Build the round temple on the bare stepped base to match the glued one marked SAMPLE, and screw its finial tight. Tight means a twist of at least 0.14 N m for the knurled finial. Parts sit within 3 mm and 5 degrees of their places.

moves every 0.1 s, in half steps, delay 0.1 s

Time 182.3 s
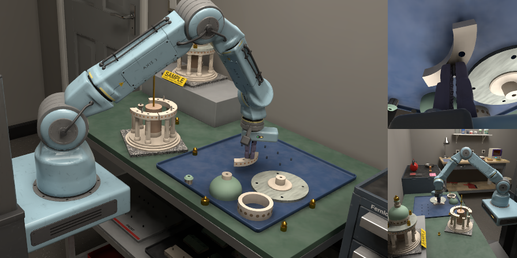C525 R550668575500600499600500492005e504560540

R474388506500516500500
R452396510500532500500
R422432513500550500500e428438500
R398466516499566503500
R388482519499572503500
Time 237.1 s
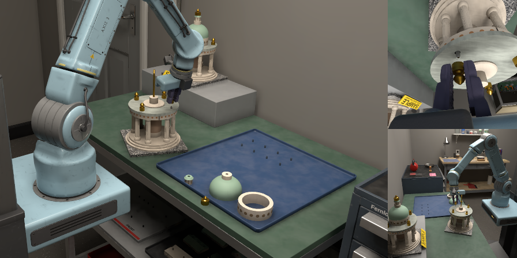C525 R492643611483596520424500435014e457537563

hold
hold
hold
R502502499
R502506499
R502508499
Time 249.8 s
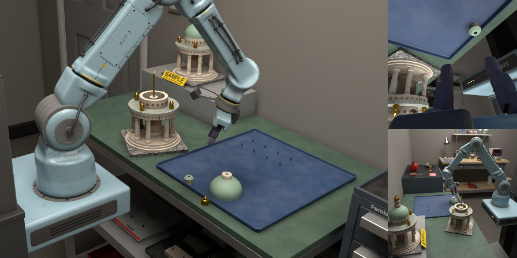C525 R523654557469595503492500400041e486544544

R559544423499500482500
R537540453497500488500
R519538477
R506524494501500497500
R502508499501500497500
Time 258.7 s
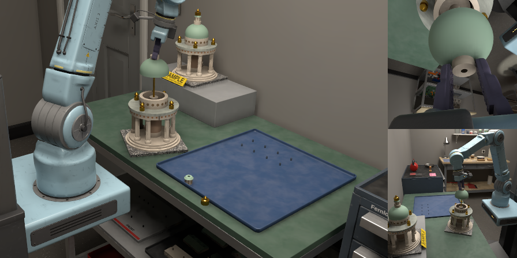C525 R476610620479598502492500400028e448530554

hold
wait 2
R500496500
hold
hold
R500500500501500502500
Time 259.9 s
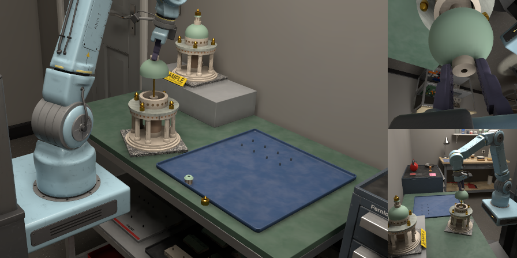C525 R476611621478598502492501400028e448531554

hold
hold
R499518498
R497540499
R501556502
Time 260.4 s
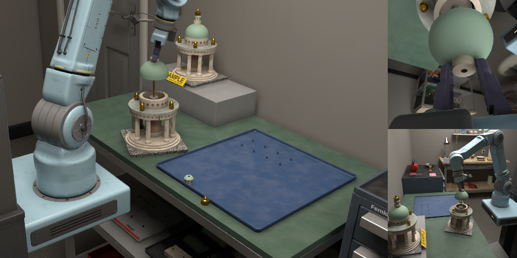C525 R476616620478598503492501400027e449531556

R503558501
R500548500
R499536498
R499522498
R500514500
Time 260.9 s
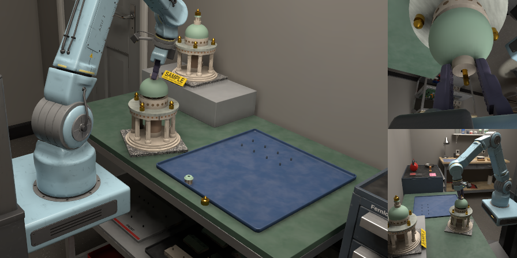C525 R476628620478598503492501400028e452534560

hold
hold
hold
R500502500500500500515
R500502500500500500509
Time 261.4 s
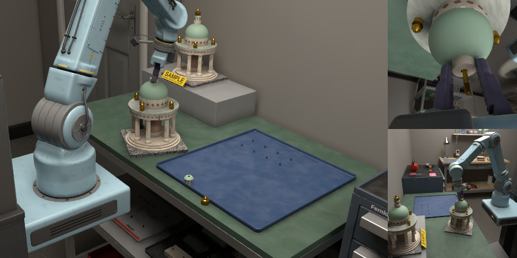C525 R476629621478598502492500400029e452534561

hold
hold
R501488502
R500466504
R502436503
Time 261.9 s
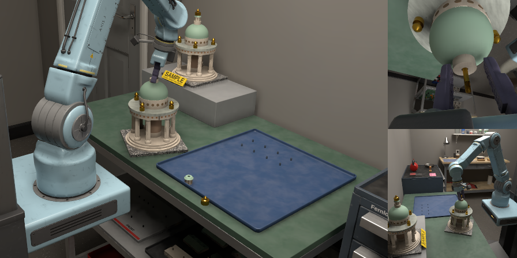C525 R476625621478598502492500400037e451534560

R503410501
R512426477500492500500
R525482439500478500500
R534536412499470503500
R535568405499470503500
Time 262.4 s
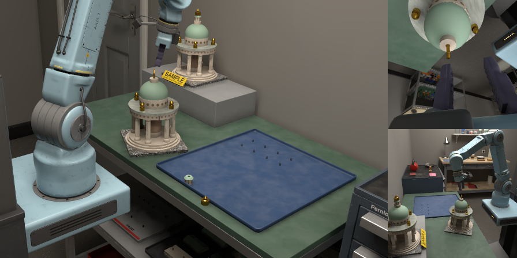C525 R480616610477597499505501400037e450530551

R533580406499470503500
R537584409498470501500
R539582409498470501500
R534578412498470501500
R533578411498470501500
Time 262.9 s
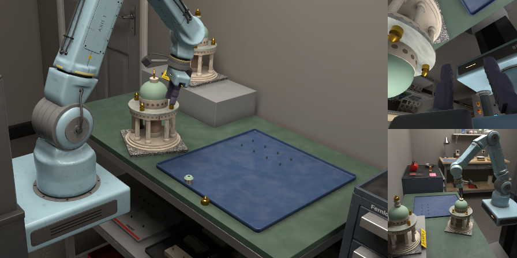C525 R490640583477597492536501407037e459532549

R533578411498472501500
R535582410498472501500
R537584413498470501500
R538580422498472501500
R536578430498474501500
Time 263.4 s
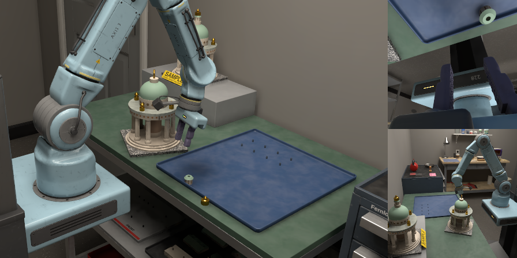C525 R499660561478596485558501418037e476540550

R527568447499482498500
R516554472499490498500
R505532492
R502514499
hold
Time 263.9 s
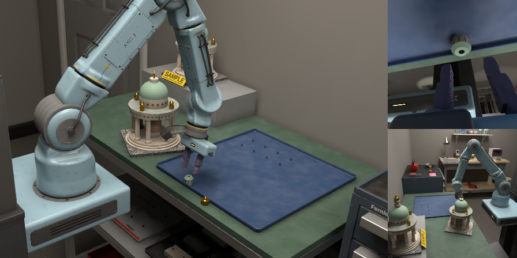C525 R502672554479596483565500424037e486547551

hold
hold
R498518501
R497534499
R500540500
R502534499500500500494
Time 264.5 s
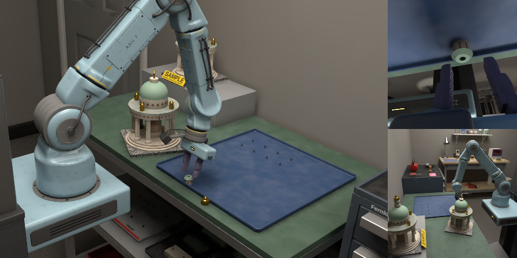C525 R502677554479596483565500424037e489551554

R503522498
R505508497
R502500496
hold
hold
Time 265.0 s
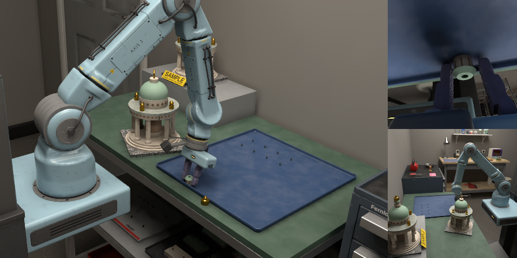C525 R503681553479596483565500424031e492553554

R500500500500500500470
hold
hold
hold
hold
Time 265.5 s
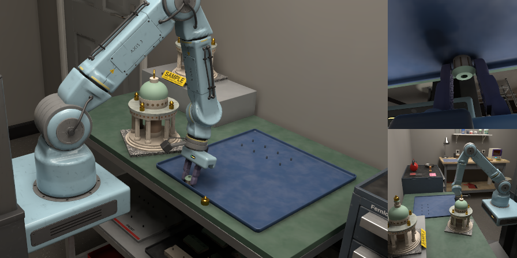C525 R503681553480596483565500424026e492553554

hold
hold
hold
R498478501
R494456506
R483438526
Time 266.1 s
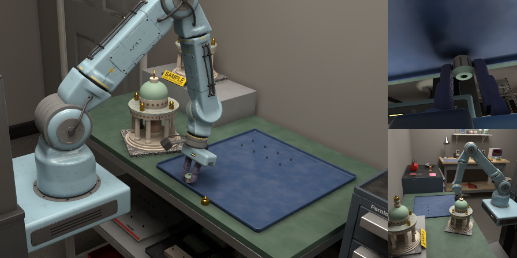C525 R502676554480596483565500424026e488550553

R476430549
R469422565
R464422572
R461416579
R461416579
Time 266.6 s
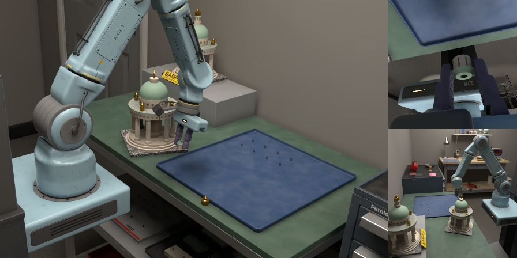C525 R494655571480596483565500424025e469537553

R462418578
R461420579
R461420579
R463422580
R466422580
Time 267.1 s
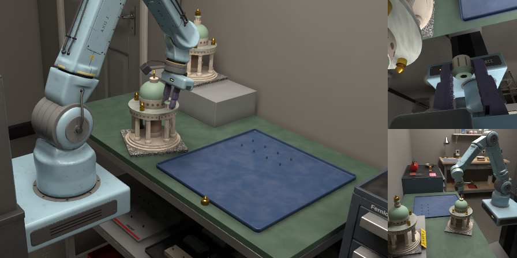C525 R484633593480596483565500424025e456532552

R467422578
R469420577
R469426577
R469446574
R472474563
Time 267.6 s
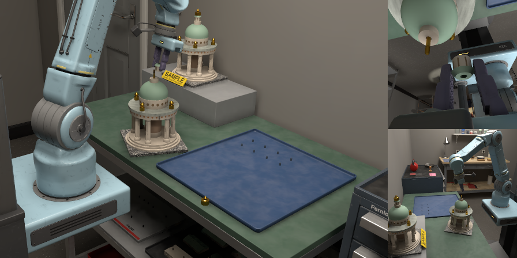C525 R475613613480596482565500424025e451532556

R482506541
R492526518
R500522504
hold
hold
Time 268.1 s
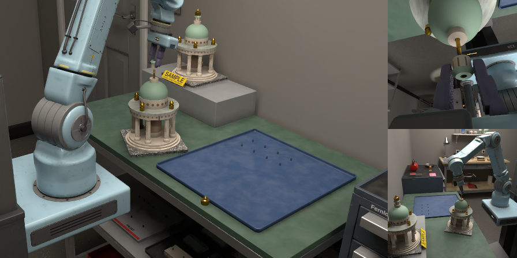C525 R473616619480596483565500424025e452534560

hold
R500502500
R498506501
R498512501
R501512502
R501512502502500499500
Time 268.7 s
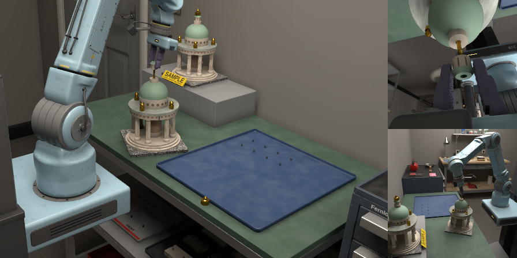C525 R473618619479596483565500424025e452534561

R500510500
R499510498
R499510498
R500512500
R500512500
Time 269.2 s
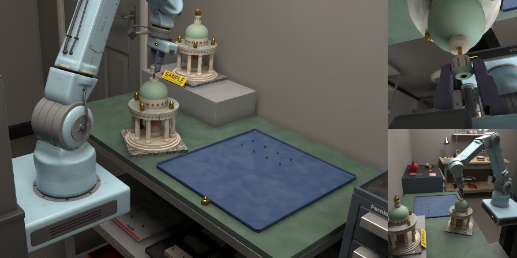C525 R473621619480597483565500424025e453535561

R500512500
R501512502
R501512502
R502510499
R501510497
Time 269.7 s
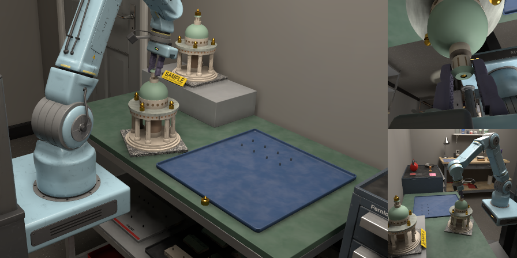C525 R473624619480596483565500424025e453535563

R501510497
R500508500
hold
hold
R500504500500500500514
R500504500500500500510
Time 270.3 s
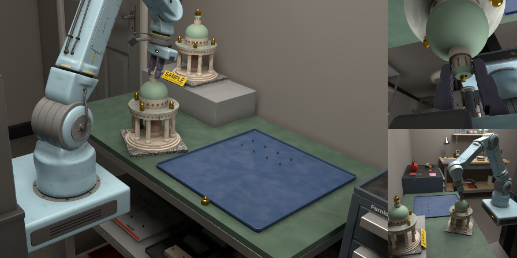C525 R473625619480596483565500424025e454536563

hold
R501500497
R500486500
R499466505
R501444497
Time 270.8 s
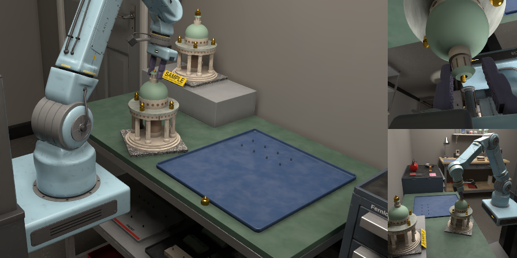C525 R473624619480596483565500424035e453535562

R507430477
R522452447
R537510420499500503500
R545556406
R547568403498500501500
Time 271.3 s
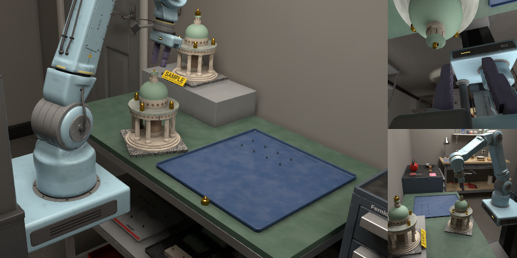C525 R478616606479596483565501424035e452530552

R549568397498500501500
R548566400498500501500
R549566397
R546562401498500501500
R548562400
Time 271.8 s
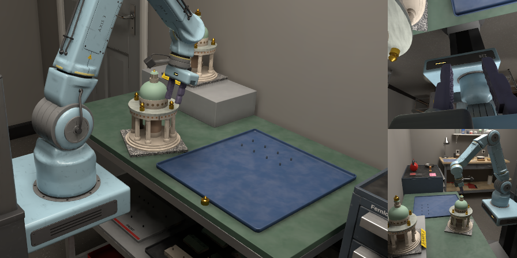C525 R491635578478596482565501424035e459531547

R549566402498500501500
R547568403497500499500
R546564408497500499500
R547564407
R548564404498500501500
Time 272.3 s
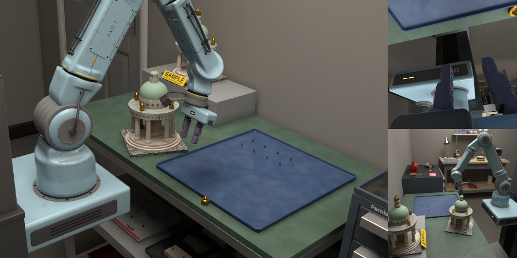C525 R504655549477595481565500424035e475537544

R546566405
R542566410
R530558433
R515550463497500499500
R506536487
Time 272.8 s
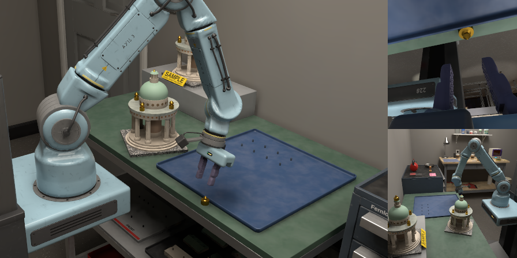C525 R513671529476595480564500424035e493548539

R500514500
R498502501
hold
hold
R501520502
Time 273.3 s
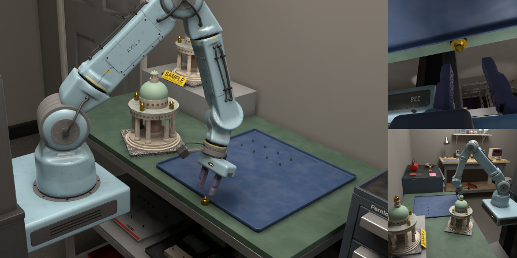C525 R513673529476595479565500424035e494550540

R499538503
R499544503
R498538504500500500493
R501524502
R503508498
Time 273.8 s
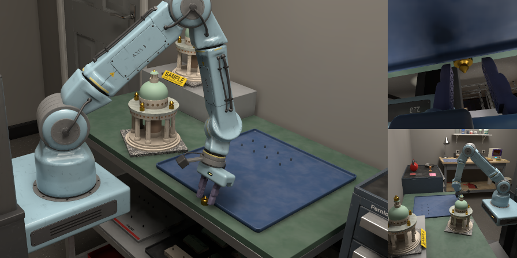C525 R513682529476595479565500424028e500557542

hold
hold
R500500500500500500473
hold
hold
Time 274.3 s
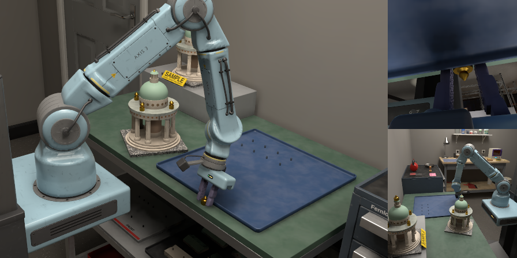C525 R513683529476595479565500424022e500557542

hold
hold
hold
R501478502
R501456506
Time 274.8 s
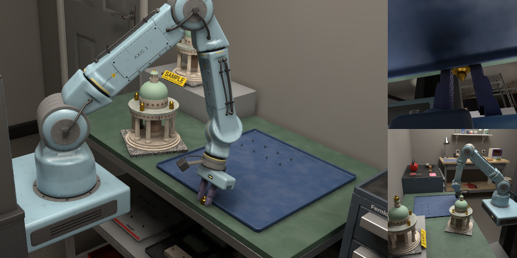C525 R513682529476595479565500424021e499555541

R488438530
R475434561
R464436581
R459440589
R458440590
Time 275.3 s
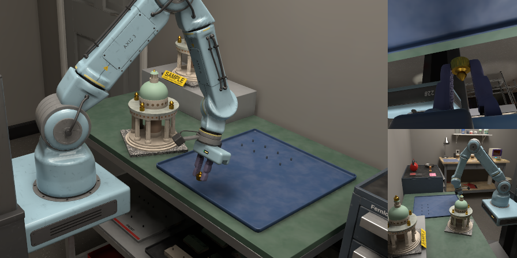C525 R508666543476595479565499424021e483543546

R456438591
R456434591
R454430592
R452432588
R454436587
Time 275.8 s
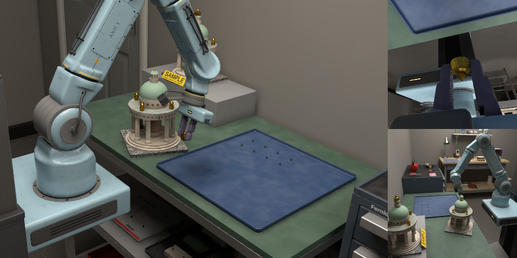C525 R496648568476595479565499424021e465535550

R456436591
R458434594
R461434595
R461432595
R458432594
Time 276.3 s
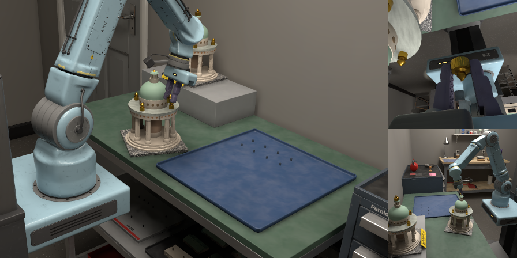C525 R485630593476595479565499424021e456532554

R455434594
R458442590
R464452581
R477484555
R488514528
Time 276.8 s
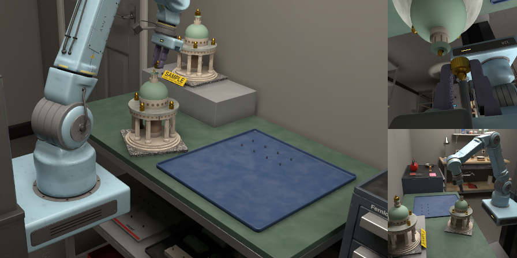C525 R475614617476595479565499424021e453535561

R496516509
hold
hold
hold
R499508498
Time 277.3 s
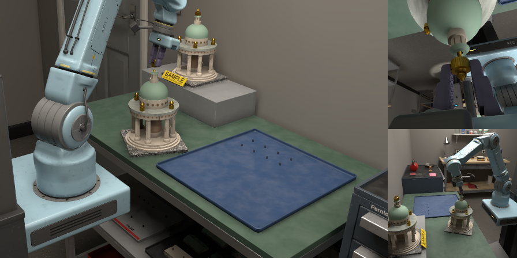C525 R474616619476595479565500424021e453535562

R497514495503500501500
R498510497
R499502498
hold
hold
hold
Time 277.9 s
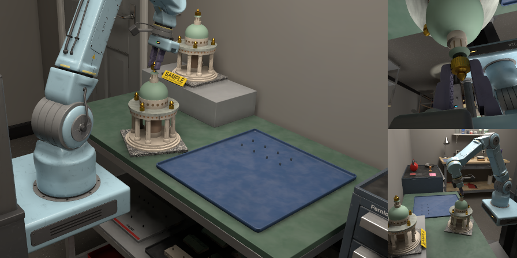C525 R473618618475595480565501424021e453535562

hold
R500498500499500498500
hold
R499500498
R500504500
R500504500
R501506502
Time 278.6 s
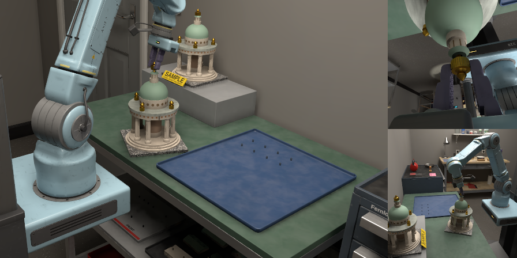C525 R473619618476595480564500424021e453535562

R500506500
hold
R500500500
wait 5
R504500502500544500500
R506498506500588500500
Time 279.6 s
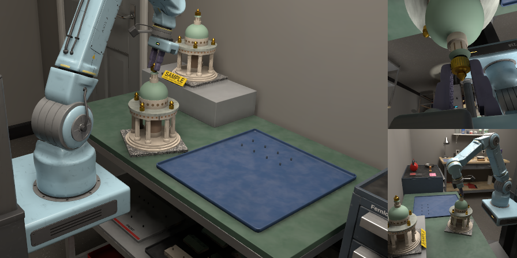C525 R473619618475595481561500421021e453535562

R509498507500604500500
R509498504500606500500
R511498503500608500500
R512498500500606500500
R513498499500604500500
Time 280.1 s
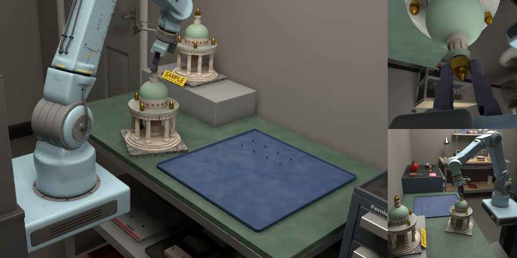C525 R476619620472595513460501409021e448531556

R512498497500600500500
R511498496500598500500
R509498495500592500500
R509498495501584502500
R506496494501576502500
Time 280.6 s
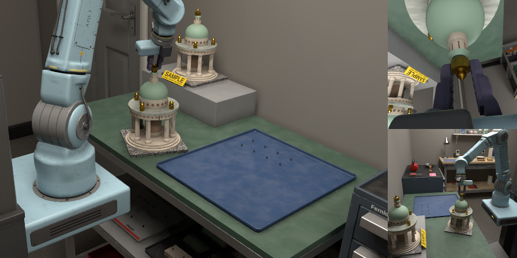C525 R478619619489595530407501465021e440527549

R506496494500572500500
R506496494500568500500
R504498495500568500500
R503498494500566500500
R504498495500560500515
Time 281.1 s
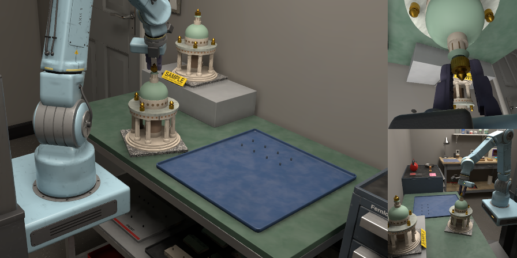C525 R478619617510595530404500529021e433526547

R505498497500536500508
hold
hold
R497500499500492500500
R500502500497470502500
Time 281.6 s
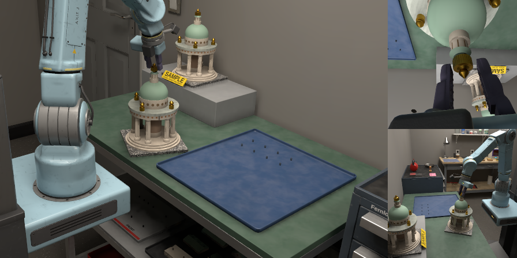C525 R479619616516595527413500549029e431526547

R503502501495448503500
R504502502493438504500
R500500504492430502500
R500500507490424499500
R498502508490418499500
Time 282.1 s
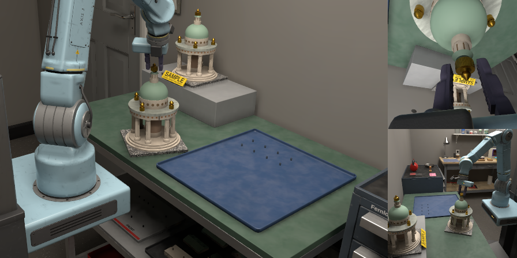C525 R479619617500597525400500498029e438527550

R496502509489406497500
R494500510490400494500
R490500511490394492500
R489502509491390489500
R487504505493390488500
